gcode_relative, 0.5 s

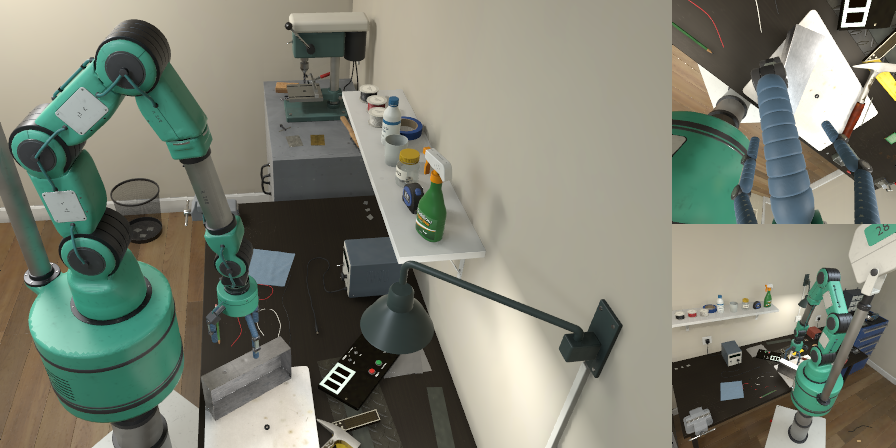R 218 -259 223, 1 1 -100, 68 -73 0, 128. Camera -526 -1082 1473, 64 46 -62, 60 -80 3

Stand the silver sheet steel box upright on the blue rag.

G91 G1 X-0.3 Y-1.5 Z-45.4
